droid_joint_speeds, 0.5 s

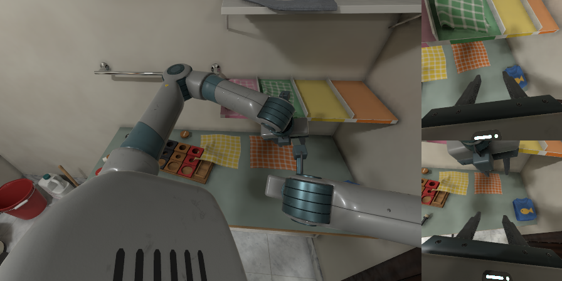R joints 102 15 -86 137 65 -92 92, 480 55 331, 57 27 -78, 50 -86 7, 64. L joints 100 39 -89 124 64 -87 121, 641 152 330, 61 -2 -79, 46 -80 37, 64. Torso joints 700. Base. Camera 112 -37 834, 45 55 -71, 76 -65 -3

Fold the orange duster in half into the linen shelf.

[0.00, 0.00, 0.00, 0.00, 0.00, 0.00, 0.00, 0.50, 0.00, 0.00, 0.00, 0.00, 0.00, 0.00, 0.00, 0.50, -0.091, 0.000, 0.000, 0.000]
